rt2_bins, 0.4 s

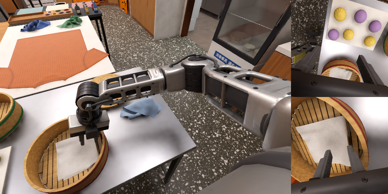R 391 61 856, 0 29 -96, 2 -96 -29, 34. L 313 410 1042, 0 0 -100, 100 2 0, 80. Base. Head -24 48. Camera 112 -32 1322, 61 -27 -74, -41 -91 0

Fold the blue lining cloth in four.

0 132 110 171 119 128 128 165 128 128 128 128 128 128 71 128 128 128 128 128
